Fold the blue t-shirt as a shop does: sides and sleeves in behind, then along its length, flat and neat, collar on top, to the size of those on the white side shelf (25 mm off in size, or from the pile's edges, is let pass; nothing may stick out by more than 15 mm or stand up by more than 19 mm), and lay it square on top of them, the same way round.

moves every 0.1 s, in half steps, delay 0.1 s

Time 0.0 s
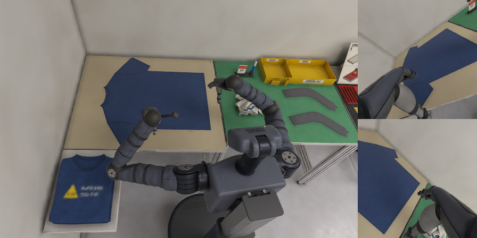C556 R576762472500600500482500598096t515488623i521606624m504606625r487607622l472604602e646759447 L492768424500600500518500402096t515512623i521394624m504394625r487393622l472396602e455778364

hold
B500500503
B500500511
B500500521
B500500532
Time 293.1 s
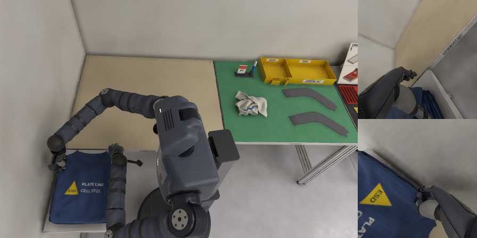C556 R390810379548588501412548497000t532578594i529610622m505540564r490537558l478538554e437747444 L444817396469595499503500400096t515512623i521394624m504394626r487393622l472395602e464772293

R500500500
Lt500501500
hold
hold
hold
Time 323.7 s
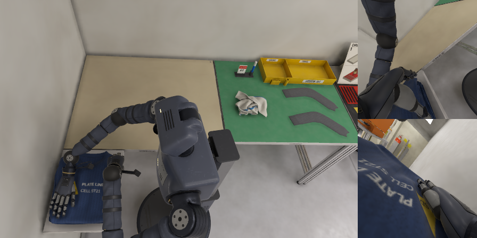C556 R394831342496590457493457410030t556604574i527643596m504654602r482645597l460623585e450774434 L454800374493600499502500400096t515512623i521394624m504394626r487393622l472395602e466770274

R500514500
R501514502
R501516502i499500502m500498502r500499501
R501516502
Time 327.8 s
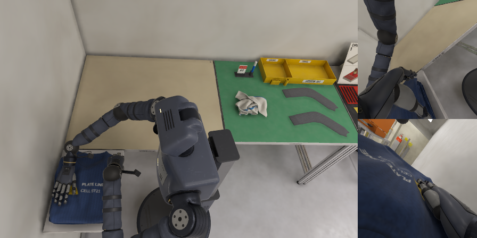C556 R392831357498591460492459409030t555604574i527644596m504654601r482645596l460623585e452772441 L454800374493600499502500400096t515512623i521394624m504394626r487393622l472395602e466770274

R501516502i500499501m501499501r500499502
R501514502m501498502r500498503l500500499
R501514502i500498502
R501514502i500497503m500497504r501497505l500500499
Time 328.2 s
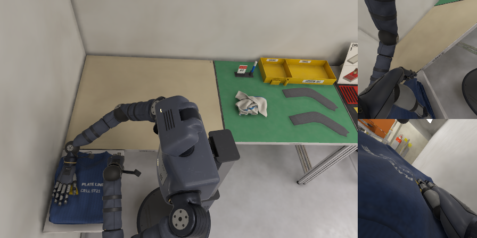C556 R392832357497591458493458409032t555604574i527645595m504655599r482647595l460623585e453773441 L455800374493600499502500400096t515512623i521394624m504394626r487393622l472395602e466770274

R501514502r501496505
R501514502i500496504m500496505r501496506
R502516503m500495506r500495506l501499501
Ri499496505r500496505
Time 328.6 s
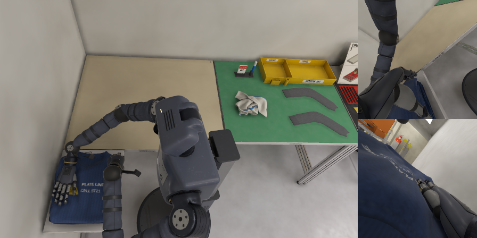C556 R392833357497591458493458410032t555604574i527645595m504655599r482647595l460624584e453773440 L455800374493600499502500400096t515512623i521394624m504394626r487393622l472395602e466770274

Rm500495506r500497503
R502518503l500500501
Ri500496505m501495506
Rr500498502
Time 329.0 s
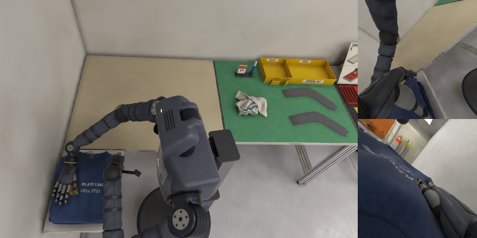C556 R392833356497590457493457410031t555604574i527644596m504655601r482646597l461623585e453774440 L455800374493600499502500400096t515512623i521394624m504394626r487393622l472395602e466770274

Ri500495505m501494506
Rr500498501
Rr500498501
Rr500498501
R502514503r500498500
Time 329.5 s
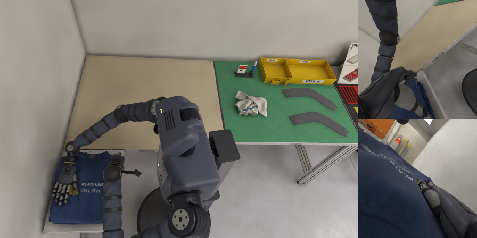C556 R392832356497590457493457410030t555604574i527644596m504654601r482646597l461623585e453774440 L455800374493600499502500400096t515512623i521394624m504394626r487393622l472395602e466770274

R502504503i499496505m500494506r500499499
R502490503t499500500r500500497
R501478504r500499499
R501468504507500500500t500501500r500499501
